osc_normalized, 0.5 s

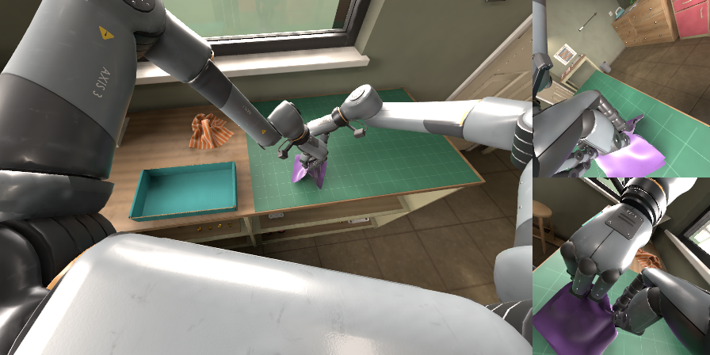R 567 -80 893, -7 1 -100, -3 100 1, 0, tips 16 32 123, 23 47 124, 6 47 124, -13 47 121. L 484 -81 893, 4 -1 -100, -3 100 -1, 0, tips 15 -34 124, 24 -49 124, 6 -50 126, -13 -48 121. Base. Head 10 60. Camera 116 12 1416, 49 9 -87, 17 -98 0

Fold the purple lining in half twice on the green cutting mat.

[0.001, 0.000, 0.179, 0.000, 0.000, 0.000, 0.99, 0.000, 0.000, 0.000, 0.000, 0.000, 0.000, 0.000, 0.000, 0.000, 0.000, 0.000, 0.000, 0.003, -0.002, 0.174, 0.000, 0.000, 0.000, 1.00, 0.000, 0.000, 0.000, 0.000, 0.000, 0.000, 0.000, 0.000, 0.000, 0.000, 0.000, 0.000, 0.000, 0.000, 0.000, 0.000, 0.000]
